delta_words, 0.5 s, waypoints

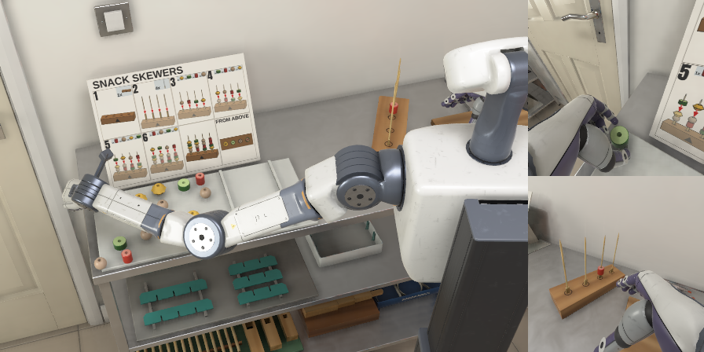R 497 1108 1364, -48 88 -2, -30 -14 94, 96, tips 15 -12 123, 21 106 124, 4 106 125, -13 107 122, -28 104 102. L -462 1233 1204, 20 87 46, 92 0 -39, 27, tips 15 -17 125, 15 -76 126, 7 -43 74, -10 -40 66, -21 -39 60. Base. Camera 1261, -1 69 72, 100 1 0

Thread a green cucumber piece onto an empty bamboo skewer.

R right 0 L down 1 close 9t500493500i500505500m500500499l499500499 B500500500
